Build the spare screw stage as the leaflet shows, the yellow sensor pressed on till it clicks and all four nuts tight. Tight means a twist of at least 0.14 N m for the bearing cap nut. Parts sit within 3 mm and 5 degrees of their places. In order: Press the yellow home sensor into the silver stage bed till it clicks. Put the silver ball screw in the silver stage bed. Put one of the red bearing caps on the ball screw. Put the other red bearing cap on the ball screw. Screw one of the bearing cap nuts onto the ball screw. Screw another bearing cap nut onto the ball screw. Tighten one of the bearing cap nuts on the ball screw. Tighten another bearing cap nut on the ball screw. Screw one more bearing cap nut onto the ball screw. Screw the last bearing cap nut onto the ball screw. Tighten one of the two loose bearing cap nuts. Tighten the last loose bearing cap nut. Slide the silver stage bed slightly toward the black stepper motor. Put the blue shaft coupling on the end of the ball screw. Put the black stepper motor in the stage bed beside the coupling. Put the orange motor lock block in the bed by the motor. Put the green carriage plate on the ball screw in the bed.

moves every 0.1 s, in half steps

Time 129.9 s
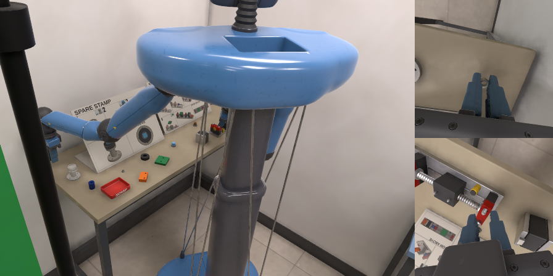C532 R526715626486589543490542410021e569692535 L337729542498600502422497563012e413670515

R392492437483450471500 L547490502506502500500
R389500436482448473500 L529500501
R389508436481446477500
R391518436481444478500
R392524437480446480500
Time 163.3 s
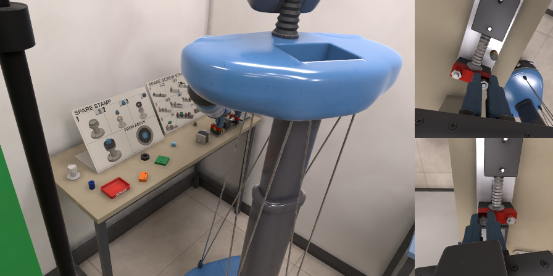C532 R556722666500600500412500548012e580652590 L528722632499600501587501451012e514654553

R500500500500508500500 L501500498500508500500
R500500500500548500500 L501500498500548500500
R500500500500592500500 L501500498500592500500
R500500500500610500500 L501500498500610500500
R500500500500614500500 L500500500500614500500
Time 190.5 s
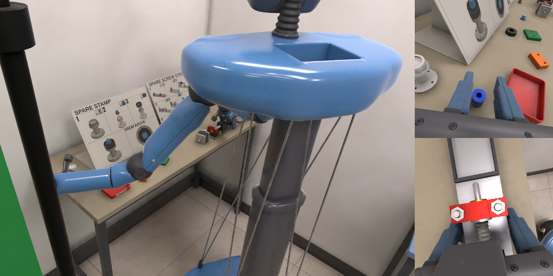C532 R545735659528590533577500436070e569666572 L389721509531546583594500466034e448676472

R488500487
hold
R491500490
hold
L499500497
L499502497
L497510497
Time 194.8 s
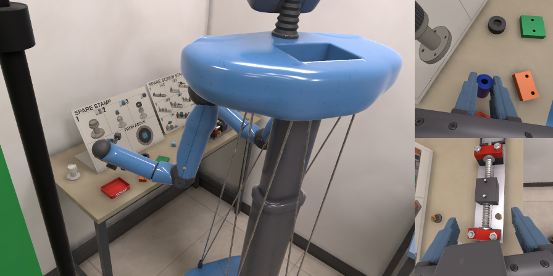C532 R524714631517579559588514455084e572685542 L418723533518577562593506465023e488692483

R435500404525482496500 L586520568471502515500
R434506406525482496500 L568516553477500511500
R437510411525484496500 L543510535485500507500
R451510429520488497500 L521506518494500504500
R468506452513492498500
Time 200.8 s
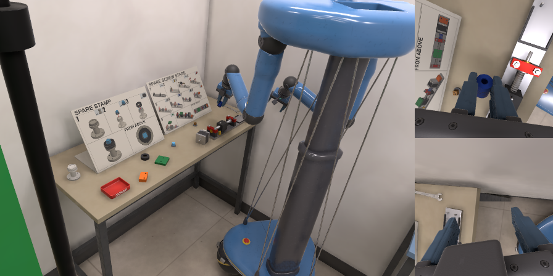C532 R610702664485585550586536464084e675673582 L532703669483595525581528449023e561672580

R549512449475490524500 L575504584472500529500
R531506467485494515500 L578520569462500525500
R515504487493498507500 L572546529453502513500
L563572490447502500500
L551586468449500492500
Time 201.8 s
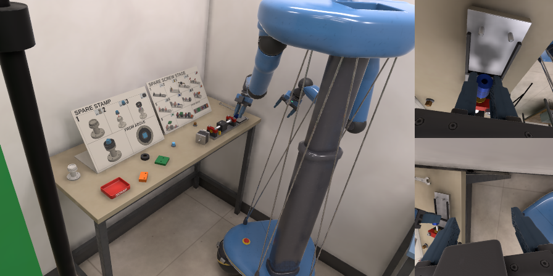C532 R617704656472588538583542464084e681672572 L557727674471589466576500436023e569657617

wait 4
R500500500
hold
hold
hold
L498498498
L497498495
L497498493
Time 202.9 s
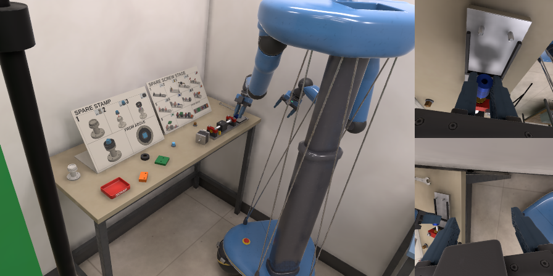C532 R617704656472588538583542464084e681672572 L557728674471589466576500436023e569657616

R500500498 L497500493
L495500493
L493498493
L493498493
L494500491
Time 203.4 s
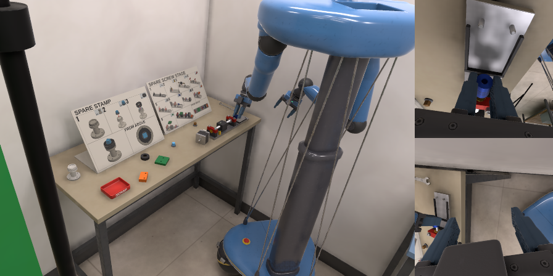C532 R617704656472588538583542463084e681672572 L556727673472590466576500435023e568659614

L490500488
L490498488
L504496503500500500500
hold
hold
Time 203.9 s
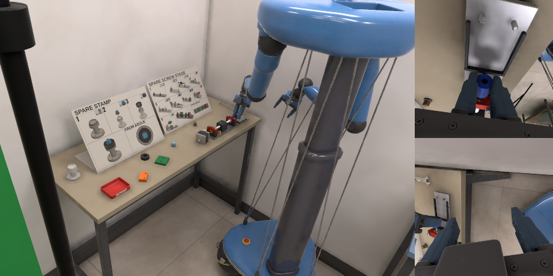C532 R617704656472588538583542464084e681672572 L555728672472590466576500435023e568659613

hold
hold
hold
L498498498
L497496495
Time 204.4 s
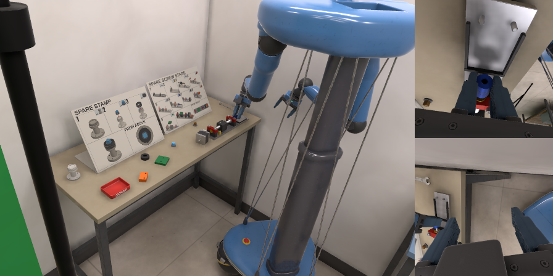C532 R617704656472588538583542464084e681672572 L555728672472590466576500435023e568659613

L494496491
L492496490
L492496490
L492496488498498502500
L494496489
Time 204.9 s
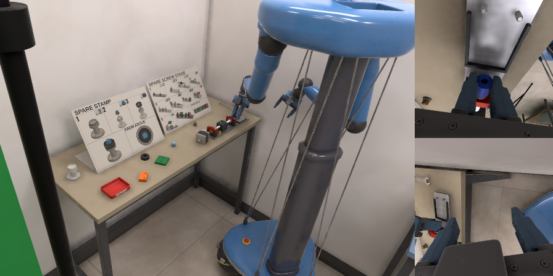C532 R617704656472588538583542463084e681672572 L553728669472590466577500436023e567661611

L494496491
L493496493
L497496495
hold
hold
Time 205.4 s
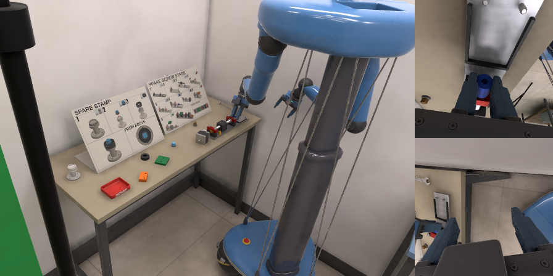C532 R618704656472588538583542463084e681672572 L552728668472590466577500436023e566661610

L500498498500500500500
hold
hold
hold
L500498500
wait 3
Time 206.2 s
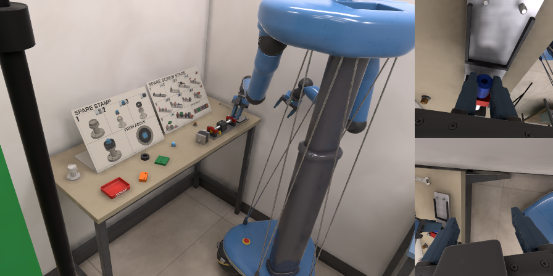C532 R617704656472588538583542464084e681672572 L552728668472590466577499436023e566661610

hold
hold
hold
hold
hold
L500500500500500500510
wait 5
L500494498
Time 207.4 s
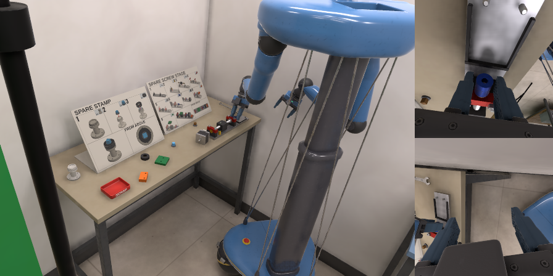C532 R617704656472588538583542464084e681672572 L552728669472590466577499436033e566661610

L499478496500500502500
L497464495504500501500
L492458490516496493500
L480460478529490486540
L462468458536488481540
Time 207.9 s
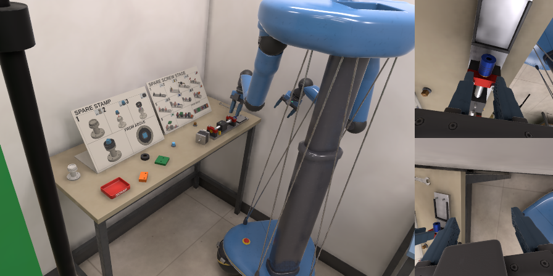C532 R618704656472588538583542464084e681672572 L549718665480596479580504440033e564666600

L445480438537488479540
L437492426532490482535
L434498421527492485500
L434500421526492485500
L436500422524492484500
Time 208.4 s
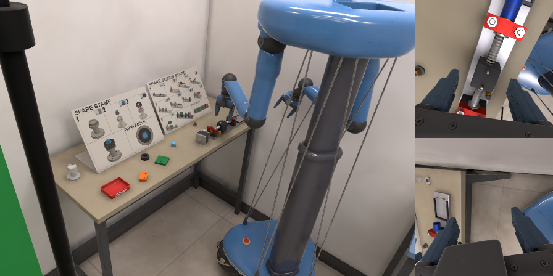C532 R617704656472588538583542464084e681672572 L533716647496600504585506448075e563673571

L434500421524494484500
L435500420524494484500
L435498420524492484500
L434498421523492486500
L435498426523494486500
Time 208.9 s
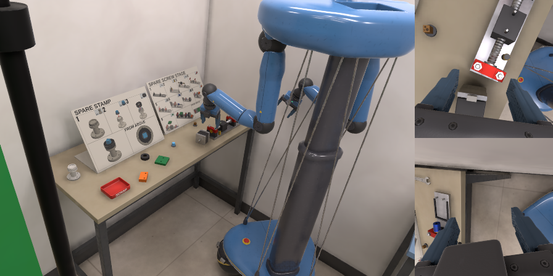C532 R617704656472588538583542464084e681672572 L513715623512595530590503456075e571673560

L444498434519494486500
L459500451513496488500
L473500470507498493500
L488500487
hold
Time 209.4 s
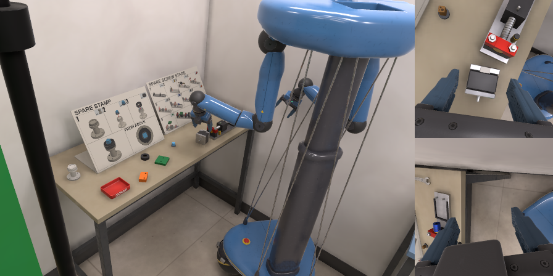C532 R617704656472588538583542464084e681672572 L505715614518590540591500458075e569673563

hold
L500502500
L500504502500502500500
L502510502500504500500
L504516503500504500500
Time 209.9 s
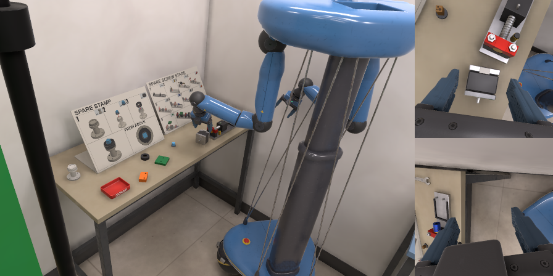C532 R617704656472588538583542464084e681672572 L505716614518590539590500457075e569673563

L502526502
L502532502500502500500
L502534500
L500532498
L498524500
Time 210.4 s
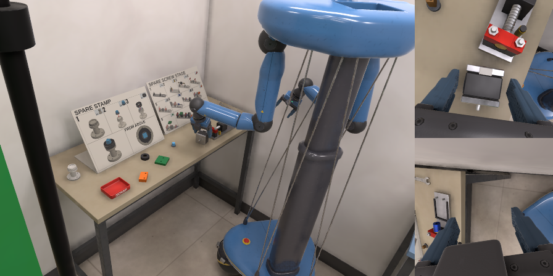C532 R617704656472588538583542464084e681672572 L506726614519590539589500455075e569673563

L500516500
hold
hold
L500498500500500500460
L500500500500500500460
L500500500500500500460
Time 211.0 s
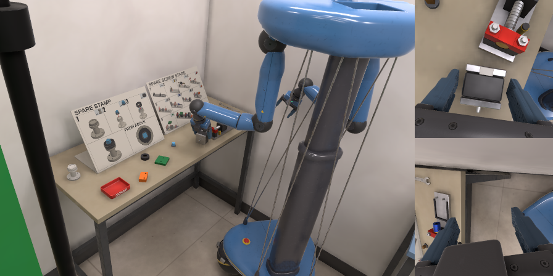C532 R617704656472588538583542464084e681672572 L506727614519590539589500455075e569673563

hold
L500500500500500500460
L500500500500500500460
L500500500500500500490
L500500500500500500490
L500500500500500500490
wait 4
L500488500
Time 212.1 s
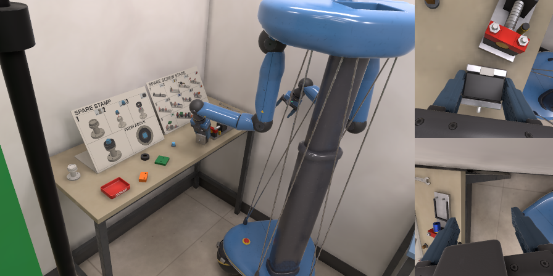C532 R617704656472588538583542464084e681672572 L506727614519590538589500455057e569673563

L500472500
L498444500
L502420502
L512412513
L527418530500504500500
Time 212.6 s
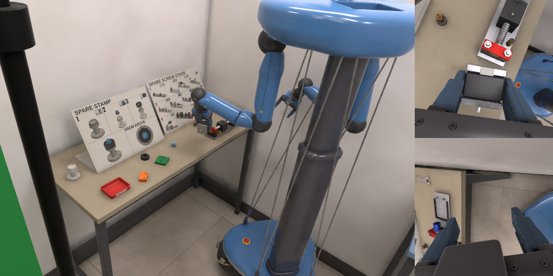C532 R617704656472588538583542464084e681672572 L508710616519590538589500455057e569673563

L546440554500506500500
L562462576500508500500
L572480588502510498500
L578490591502510498500
L578494591502508500500
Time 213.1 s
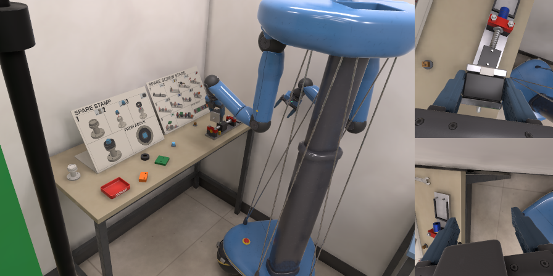C532 R617704656472588538583542463084e681672572 L526704638522591536585500448057e567673562

L578494591502508500500
L578494591502510498500
L578496591500510498500
L577494593502510498500
L577494593502510498500
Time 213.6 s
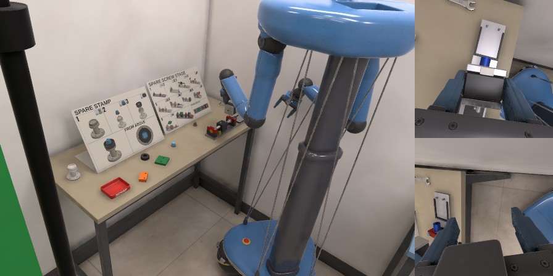C532 R617704656472588538583542464084e681672572 L548704663526591534580500440057e562673571

L576498591502508500500
L569506583502508500500
L554524564502506498500
L536540544502504498500
L516550520
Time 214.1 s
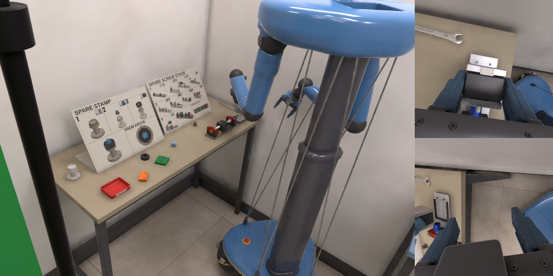C532 R617704656472588538583542463084e681672572 L563712681528590533577500436057e561671583

L505550505
L498538500
L498522500500500500500
hold
L500498498
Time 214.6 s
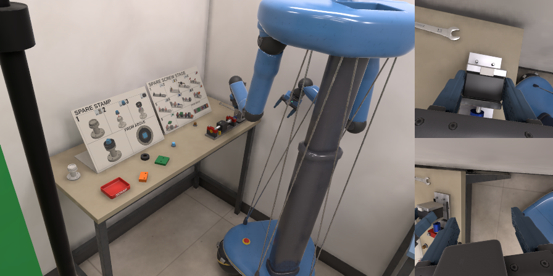C532 R617704656472588538583542464084e681672572 L563720681528590533577500436057e561671583

hold
hold
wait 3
L498494500
hold
L500494498
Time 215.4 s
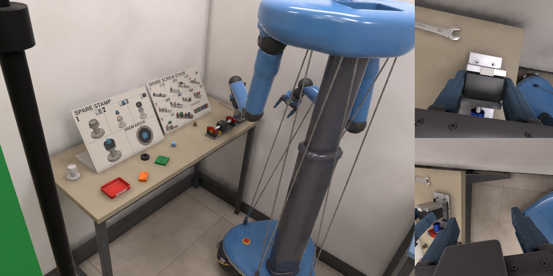C532 R617704656472588538583542464084e681672572 L563720681528590533577500436057e561671583

hold
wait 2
L500496498
L501496496502500500500
L501496496
L501498496
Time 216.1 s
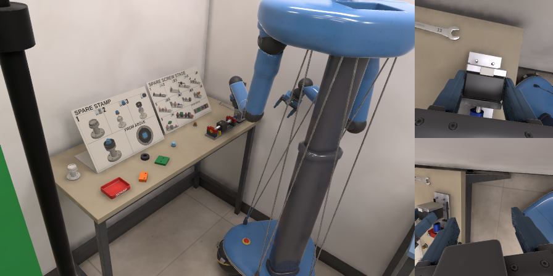C532 R617704656472588538583542464084e681672572 L563720681528590533577500436057e562671582

L500502498
L500506498
L500504498
L500504498
L500504498
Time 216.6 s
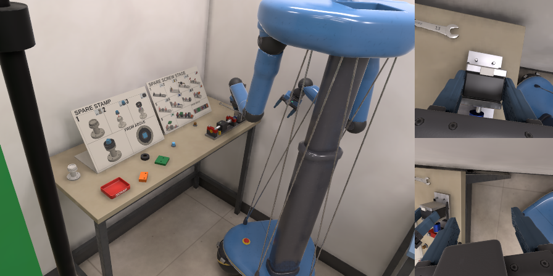C532 R617704656472588538583542464084e681672572 L563722680528590533577500436057e562671582

L500504498
L500504498
L500504498
hold
L499496496
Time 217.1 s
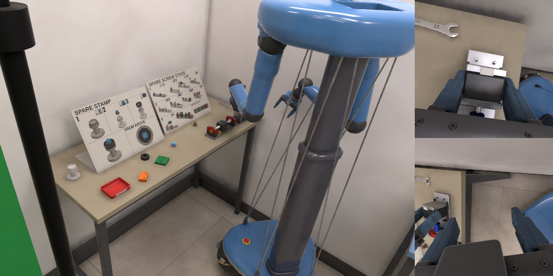C532 R617704656472588538583542464084e681672572 L563724680527590533577500436057e562671582

L497496493
L496496491
L494496491
L494496491
L496496491
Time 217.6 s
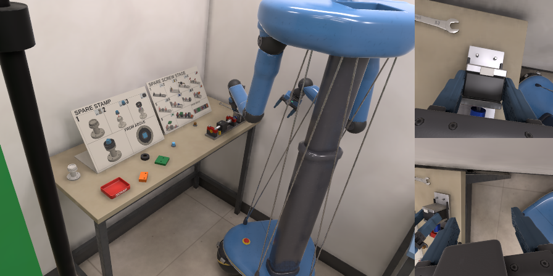C532 R617704656472588538583542464084e681672572 L561724679527590533577500436057e562672581

L496496491
L496496491
L496496491
hold
hold
hold
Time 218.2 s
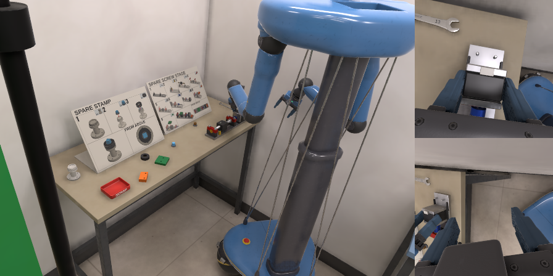C532 R618704656472588538583542463084e681672572 L561724678528590534577500436057e562672580

L499494496500500500500
hold
hold
hold
L500494498500500500500
hold
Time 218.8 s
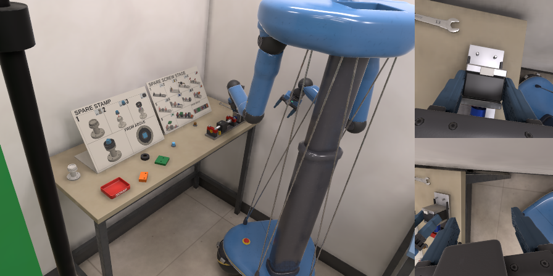C532 R617704656472588538583542464084e681672572 L561724678529589535577500436057e562672579

hold
hold
L500498498500500500512
hold
L500498498
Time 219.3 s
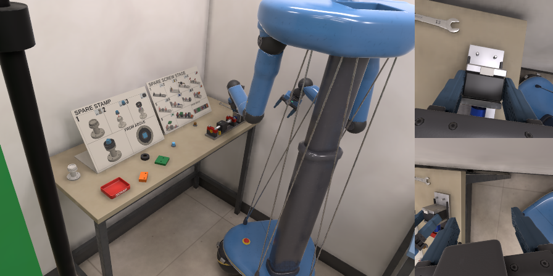C532 R617704656472588538583542464084e681671572 L561724678529589535577501436064e562672580

hold
L498498498
L497488495496500501500
L494474491
L485452483496494499500
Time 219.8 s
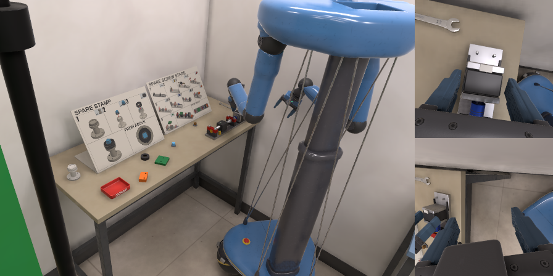C532 R617704656472588538583542464084e681671572 L560721677528590533577500436069e562672580

L472444466493486496503
L450462435489476496500
L430486410483466493500
L420498398481460492500
L419502398481460492500
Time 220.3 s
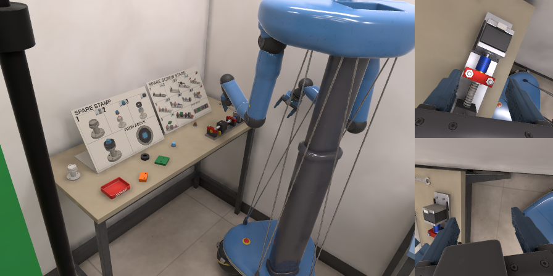C532 R617704656472588538583542464084e681672572 L545712659525592530590490458072e563673570

L420502398481460492500
L421500398481458494500
L420500398483458494500
L419502398483458494500
L419502398482458496500
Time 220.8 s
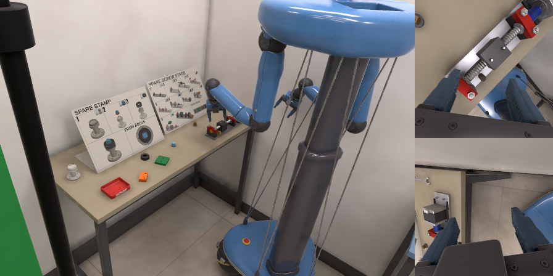C532 R617704656472588538583542464084e681672572 L523712631521595524598479498072e567673563

L419502398482458496500
L419502398484458497500
L419504398484458497500
L419508398484458499500
L419508398484456499500
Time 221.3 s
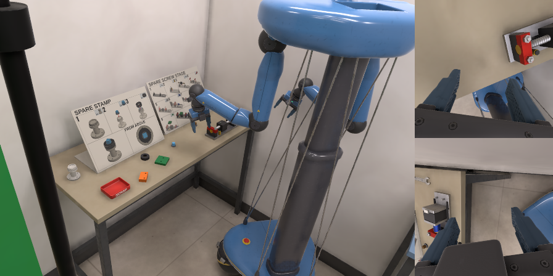C532 R617704656472588538583542464084e681672572 L501713603516597518590478539072e564673565

L419510398486456499500
L419512398486458499500
L419514398485458501500
L419514398485456501500
L419516398487456502500
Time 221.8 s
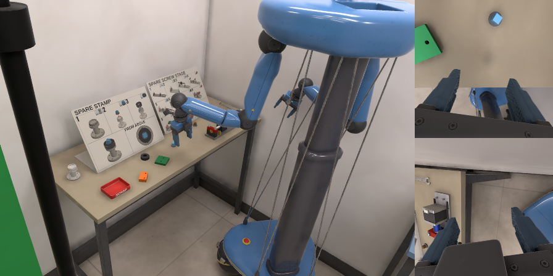C532 R617704656472588538583542464084e681672572 L478716576511599512566484574072e551672565

L419516398487456502500
L419516398487456504500
L417516398489458504500
L419514398489458504500
L419514398491456504500
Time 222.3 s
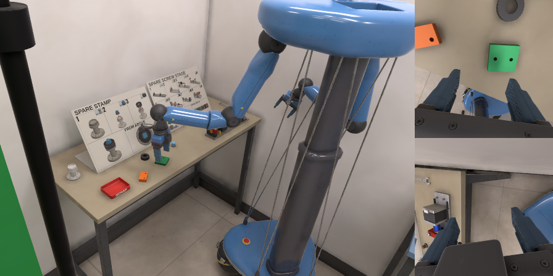C532 R617704656472588538583542464084e681672572 L456721549506600505531493595072e531667559

L422514401491458506500
L428512410491462506500
L446508434493472505500
L467504459495482503500
L486502481
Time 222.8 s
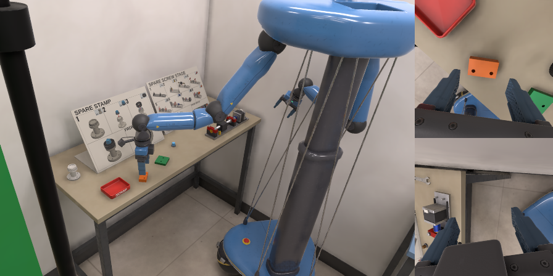C532 R617704656472588538583542464084e681672572 L441724529502600501503499600072e516657550

L495500495500498502500
hold
hold
hold
hold
